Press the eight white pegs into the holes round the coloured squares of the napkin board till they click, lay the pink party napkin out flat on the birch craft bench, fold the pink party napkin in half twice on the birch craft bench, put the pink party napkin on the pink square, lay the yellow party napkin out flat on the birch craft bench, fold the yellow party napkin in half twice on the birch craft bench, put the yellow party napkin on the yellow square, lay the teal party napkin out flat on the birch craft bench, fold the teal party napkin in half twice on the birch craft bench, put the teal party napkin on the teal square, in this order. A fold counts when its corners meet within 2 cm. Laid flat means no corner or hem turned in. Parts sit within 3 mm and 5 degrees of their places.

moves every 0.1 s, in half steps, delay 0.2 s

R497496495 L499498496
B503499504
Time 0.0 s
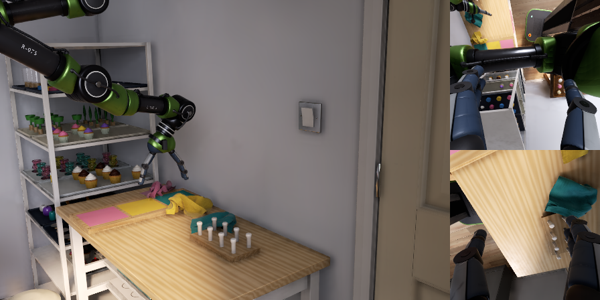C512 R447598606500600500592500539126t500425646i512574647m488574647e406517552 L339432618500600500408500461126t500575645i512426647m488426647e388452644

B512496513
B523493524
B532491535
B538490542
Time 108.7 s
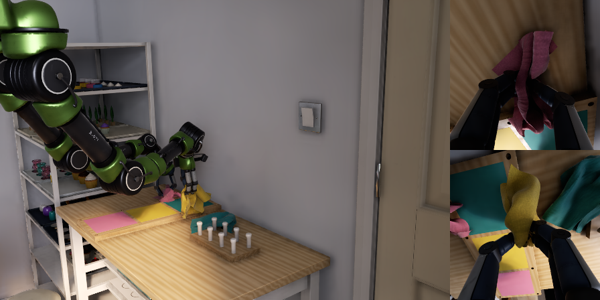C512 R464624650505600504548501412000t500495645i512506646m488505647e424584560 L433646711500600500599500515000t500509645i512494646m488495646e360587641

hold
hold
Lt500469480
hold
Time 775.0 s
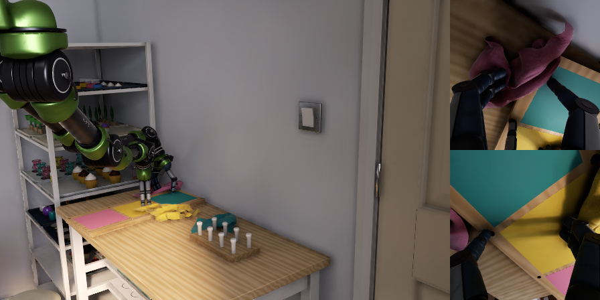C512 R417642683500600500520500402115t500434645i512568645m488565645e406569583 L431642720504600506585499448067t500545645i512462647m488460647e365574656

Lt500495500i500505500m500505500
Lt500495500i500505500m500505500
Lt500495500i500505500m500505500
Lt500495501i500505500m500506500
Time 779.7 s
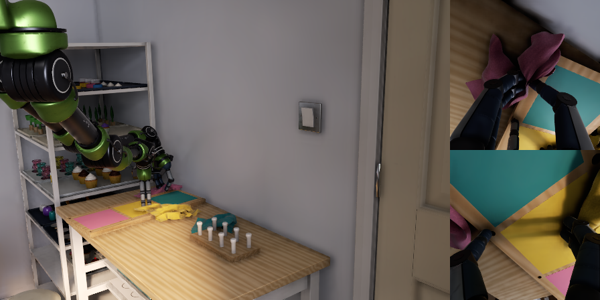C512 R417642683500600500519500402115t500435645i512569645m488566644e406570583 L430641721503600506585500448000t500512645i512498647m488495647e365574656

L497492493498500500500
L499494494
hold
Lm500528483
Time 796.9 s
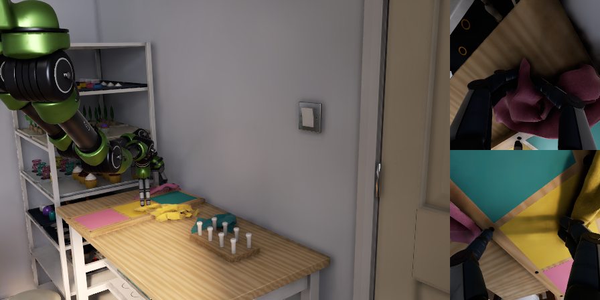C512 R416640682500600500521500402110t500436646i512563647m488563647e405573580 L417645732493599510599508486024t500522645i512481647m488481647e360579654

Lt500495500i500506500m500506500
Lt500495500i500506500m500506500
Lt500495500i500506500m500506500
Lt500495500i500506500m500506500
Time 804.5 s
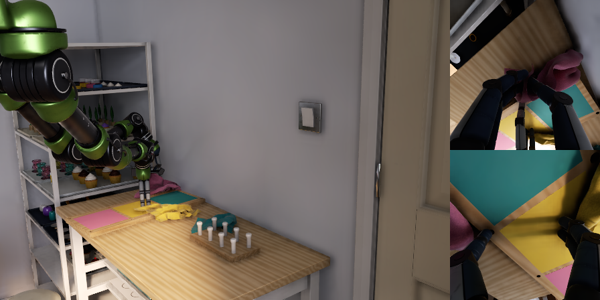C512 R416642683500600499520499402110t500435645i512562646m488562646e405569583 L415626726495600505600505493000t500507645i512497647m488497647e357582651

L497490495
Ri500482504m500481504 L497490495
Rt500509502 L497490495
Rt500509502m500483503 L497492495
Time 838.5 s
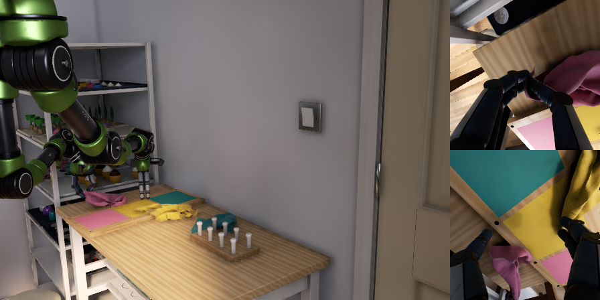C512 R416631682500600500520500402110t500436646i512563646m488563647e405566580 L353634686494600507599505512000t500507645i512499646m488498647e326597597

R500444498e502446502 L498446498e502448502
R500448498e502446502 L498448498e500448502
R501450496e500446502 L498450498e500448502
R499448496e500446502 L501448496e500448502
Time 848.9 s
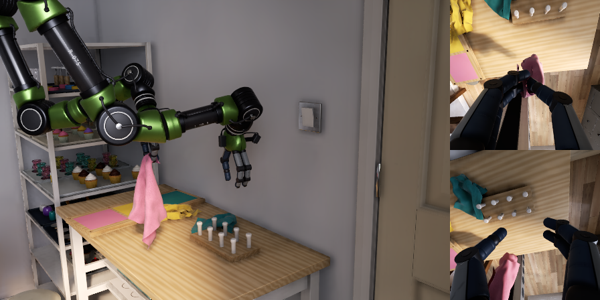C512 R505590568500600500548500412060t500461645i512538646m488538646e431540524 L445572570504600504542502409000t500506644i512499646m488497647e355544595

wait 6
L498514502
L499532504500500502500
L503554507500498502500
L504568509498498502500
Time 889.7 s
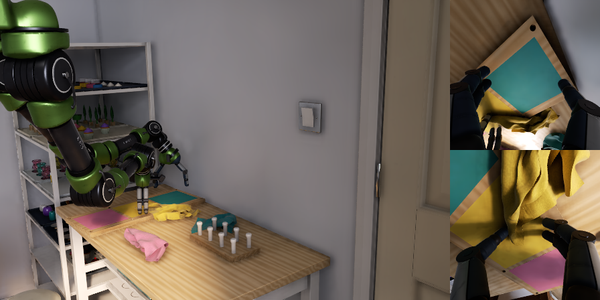C512 R418641658495600502517503401056t500463646i512536646m488536647e404592556 L440632704501600500600499497112t500565645i512436647m488436647e364585641

R498498498
hold
hold
Rt500503500i500497500m500496500
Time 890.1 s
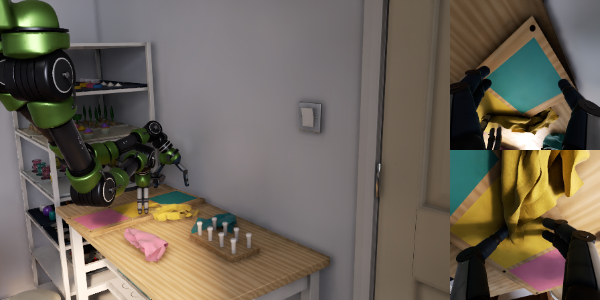C512 R418641659495600502517502401056t500463646i512536647m488536647e404591556 L441632705501600500600499497112t500565645i512436647m488436647e364585641

Rt500505500i500495500m500495500
Rt500505500m500495500
Rt500505500i500495500m500495500
Rt500505500i500495500m500495500
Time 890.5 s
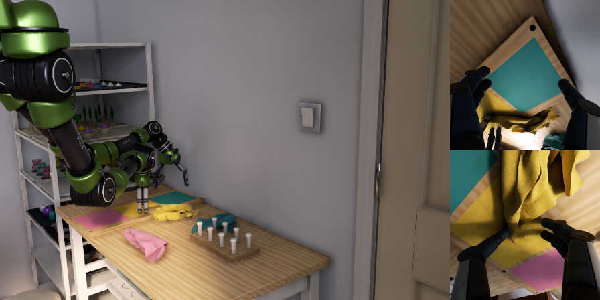C512 R418641658495600502517503401050t500466646i512533647m488533647e404592556 L441632705501600500600499497112t500565645i512436647m488436647e364585641

Rt500505500i500495500m500495500
Rt500505500i500495500m500494500
Rt500505500i500495500m500494500
Rt500505500i500495500m500494500
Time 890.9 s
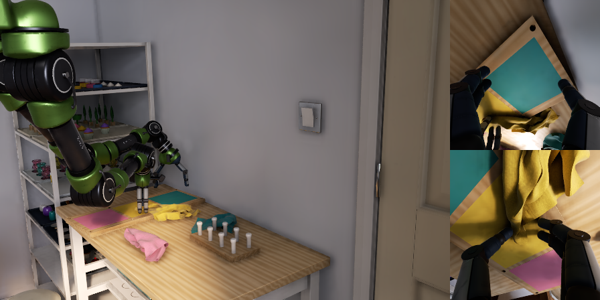C512 R418641658495600502517503401039t500472646i512528647m488527647e404592556 L441632705501600500600499497112t500565645i512436647m488436647e364585641

Rt500505500i500495500m500494500
Rt500505500i500495500m500494500
Rt500505500i500495500m500494500
Rt500505500i500495500m500494500
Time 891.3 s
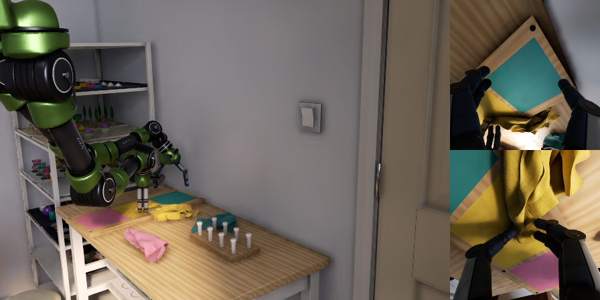C512 R418641658495600502517503401027t500478646i512522647m488520647e404592556 L441632705501600500600499497112t500565645i512436647m488436647e364585641

Rt500505500i500495500m500494500
Rt500505500i500495500m500494500
Rt500505500i500495500m500494500
Rt500505500i500495500m500494500
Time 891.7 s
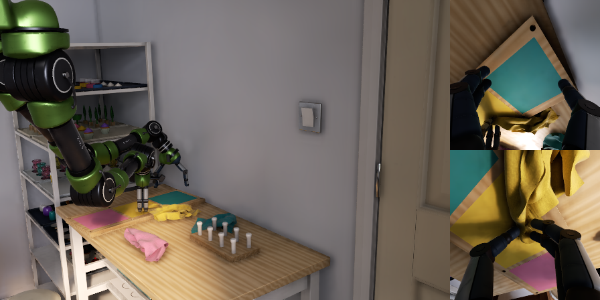C512 R418641658495600502517503401015t500483646i512517647m488514647e404592556 L441632705501600500600499497112t500565645i512436647m488436647e364585641

Rt500505500i500495500m500494500
Rt500505500i500495500m500494500
Rt500506500i500495500m500494500
Rt500506500i500494500m500493500
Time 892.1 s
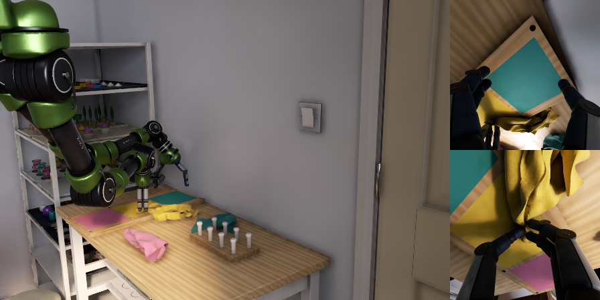C512 R418641658495600502517503401003t500489646i512512647m488507647e404592556 L441632705501600500600499497112t500565645i512436647m488436647e364585641

Rt500503499i500494499m500494499
Rt500502498i500493499m500496498
Ri500492499
hold
Rt500508497i500494497m500493497
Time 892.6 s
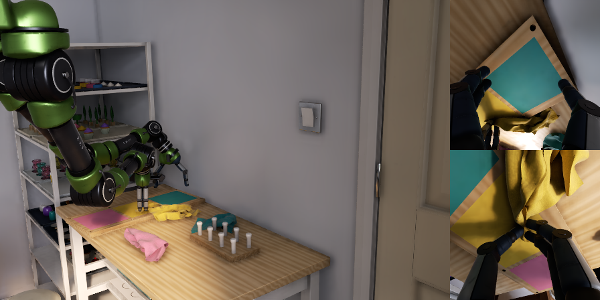C512 R418641658495600502517503401001t500489647i512508648m488505649e404591556 L440632704501600500600499497112t500565645i512436647m488436647e364585641

Rt500520490i500485492m500483492
Rt500531481i500476485m500474485
Rt500535477i500472483m500471482
Rm500471482
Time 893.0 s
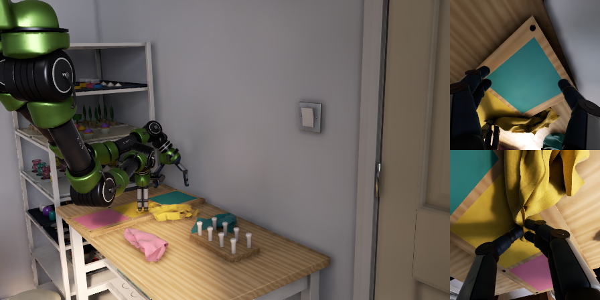C512 R418641658495600502517503401000t500489646i512507648m488505648e404592556 L441632705501600500600499497112t500565645i512436647m488436647e364585641

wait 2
R506490491504498501500
R513480484506496499500
R521468478506494499500
R523460474508492500500
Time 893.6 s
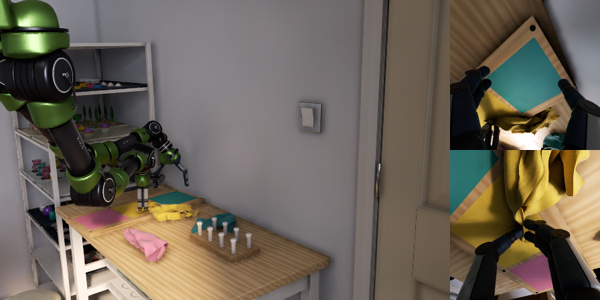C512 R418641658495600502517503402000t500489646i512506647m488505648e404592556 L441632705501600500600499497112t500565645i512436647m488436647e364585641

R528456473508490500500
R530456473509490498500
R534456472511488496500
R536458471511486494500
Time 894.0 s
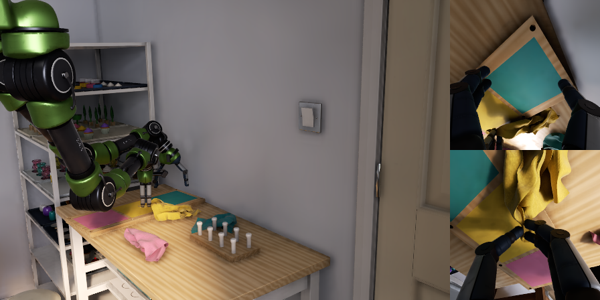C512 R422635655495600506521507403000t500489646i512506647m488505647e405594552 L441632705501600500600499497112t500565645i512436647m488436647e364585641

R537460469512484492500
R539462467512482490500
R541464469512482490500
R541468469510482490500
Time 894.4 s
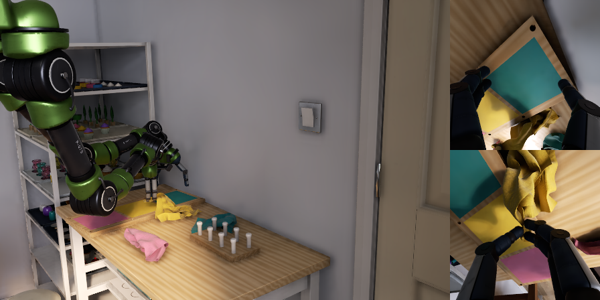C512 R428628651497599513529513405000t500489646i512506647m488504647e406595548 L441632705501600500600499497112t500565645i512436647m488436647e364585641

R538472475510486490500
R529478479508488491500
R517486485
hold
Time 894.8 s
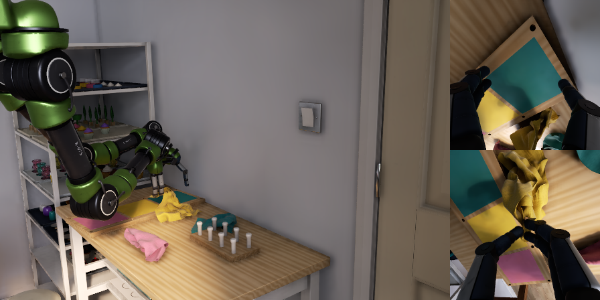C512 R435623646501598519539517410000t500489646i512506647m488504647e408596544 L441632705501600500600499497112t500565645i512436647m488436647e364585641

hold
hold
hold
L509500487500496500500
L519502475500494500500
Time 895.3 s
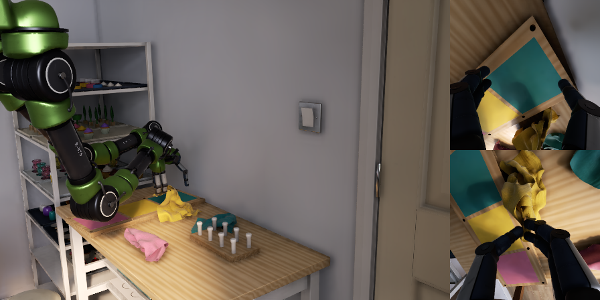C512 R437621645503598521542518411000t500489646i512506647m488504647e408597543 L441632705501600500600499497112t500565645i512436647m488436647e364585641

L530504463502488500500
L538504454502486500500
L545506450502484500500
L547510448500482500500
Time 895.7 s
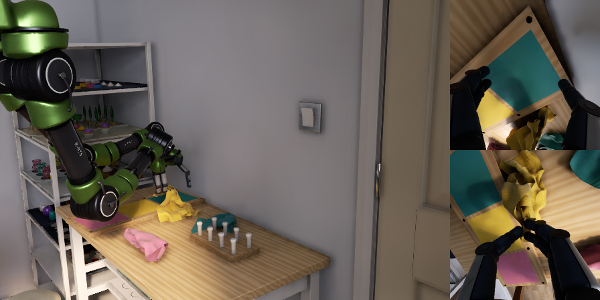C512 R437621645503598521542518411000t500489646i512506647m488504647e408597543 L444633701501600500600499502112t500565645i512436647m488436647e365585640

L547518448500482500500
L542524451500482500500
L532528462500486500500
L521528476
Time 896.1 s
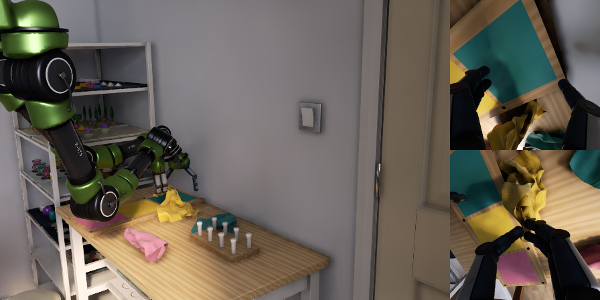C512 R438621645503598521542518411000t500489646i512506647m488504647e408597543 L452635693500600500599500512112t500565645i512436647m488436647e368586635

L511520488
hold
hold
hold
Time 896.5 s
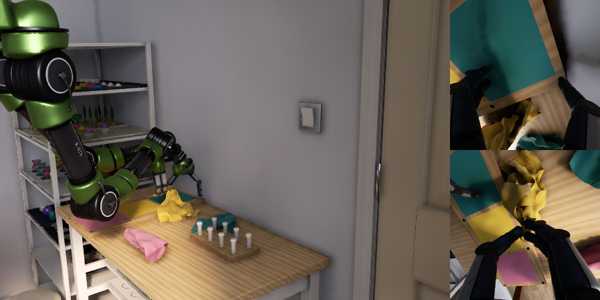C512 R438621645503598521542518411000t500489646i512506647m488504647e408597543 L455640689500600500599500517112t500565645i512436647m488436647e370586633

hold
L498500498
L498506498
L498512498
L498514498
L498516498
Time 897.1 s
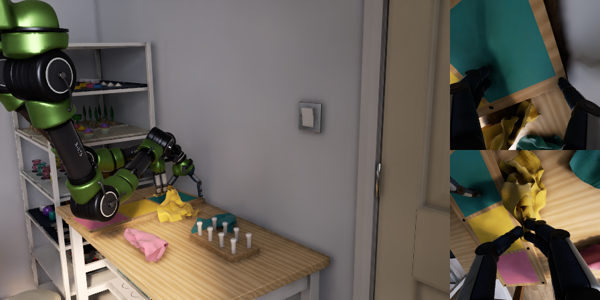C512 R438621645503598521542518411000t500489646i512506647m488504647e408597543 L456641689500600500599500517112t500565645i512436647m488436647e370586633

L500516498
L498522498i500501500
L496526497
L496532497i500503501m500503501
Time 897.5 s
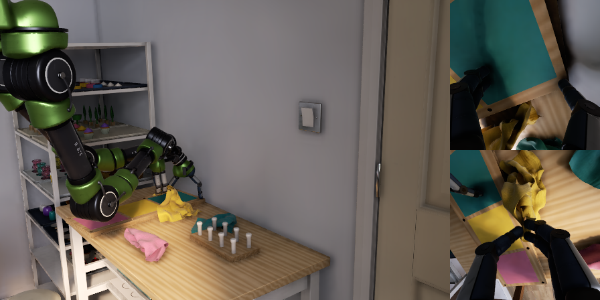C512 R437621644503598521542518411000t500489646i512506647m488504647e408597543 L456642689499600500599501517114t500565645i512434646m488434646e370586633

L495536497
L495540497i500504501m500504501
L495542497i500505502m500505502
Li500506502m500506502
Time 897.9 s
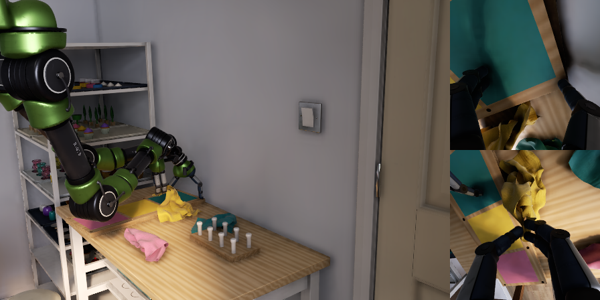C512 R437621644503598521542518411000t500489646i512506647m488504647e408597543 L456642689500600500599500517114t500565645i512433646m488433646e371585634

L493544496i500507502m500507502
Li500508503m500508503
Li500509503m500509503
Lt500502501i500510503m500510503
hold
Li500511503m500511503
Lt500502500i500511503m500511503
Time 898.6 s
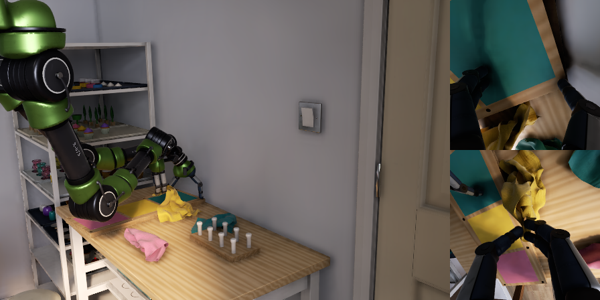C512 R437621644503598521542518411000t500489646i512506647m488504647e408597543 L456642689500600501599500517115t500564645i512433646m488432646e371585634

Li500512503m500512503
hold
Li500513503m500513503
R500498502
R498494500500498500500 Li500513503
R495492497 Lm500514504
R495492497502498498500 Li500514504
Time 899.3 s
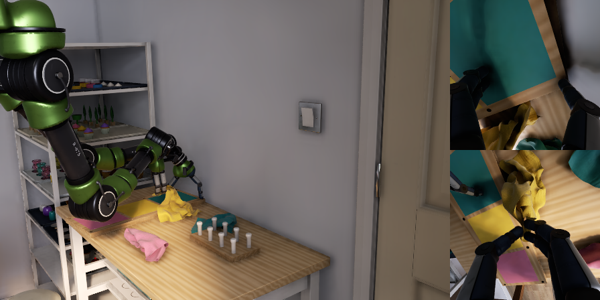C512 R437620644503598521542518411000t500489646i512506647m488504647e408597543 L456642689500600500599500517115t500566646i512434646m488434646e371585634

R495492497502498498500
R496492497502496498500 Li500515504m500515504
R496492497 Lt500499500i500509502m500509502
R495492497 Lt500493502i500508502
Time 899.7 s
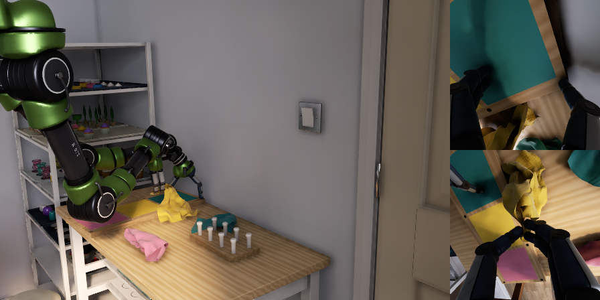C512 R436619643504597522543519412000t500489646i512506647m488504647e407597542 L456642689499600500599500517114t500566646i512434646m488434646e371585634

R495492497500498498500 Lt500487502i500511502m500512502
R495492497 Lt500485503i500514503m500514503
R495492497500496498500 Lt500488502i500513503m500513503
R493492496 Lt500492502i500511503m500511503
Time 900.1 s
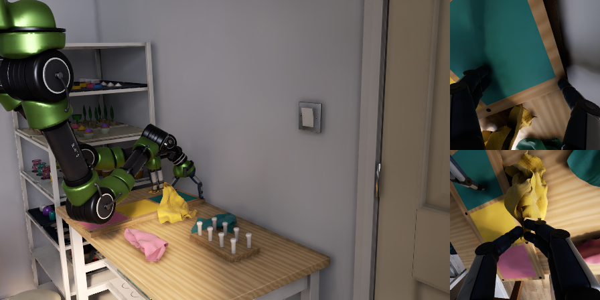C512 R434617642504597523545519413000t500489646i512506647m488504647e407598541 L456642689500600501599500517114t500564646i512433646m488433646e371585634

R493492496 Lt500495501i500510502m500510502
R493492496500498498500 Lt500496501i500509502m500509502
R495494495502498498500 Lt500497501i500508502m500508502
R493494495 Lt500498501i500507502m500507502
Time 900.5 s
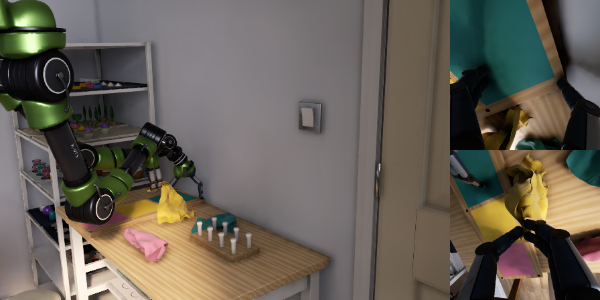C512 R433615641505597524547519414000t500489646i512506647m488504647e406598540 L457642689500600501599499517115t500563646i512432645m488432645e371585634

R493492495502498500500 Lt500499501
R493492496500498500500 Li500506502m500506502
R495492497
R495494497 Lt500500501
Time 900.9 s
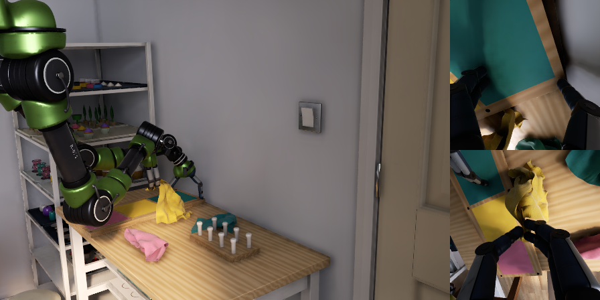C512 R432613639505597525548520414000t500489646i512506647m488504647e405598539 L457642689501600501599499517115t500564645i512432645m488432645e371585634

R495494495
R493494495 Li500505502m500505502
R493492495
R495492495
